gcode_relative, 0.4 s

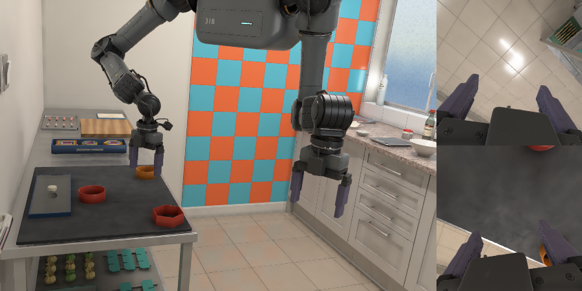R 219 -188 97, 1 0 -100, 12 -99 0, 91. L 274 420 190, 0 0 -100, 0 -100 0, 94. Base. Camera 1080 726 524, -78 -57 -26, -61 79 9

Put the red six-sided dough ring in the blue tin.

T1 G91 G1 X39.7 Y78.4 Z-3.7 A0.3 B-0.2 C-3.2 S90.6
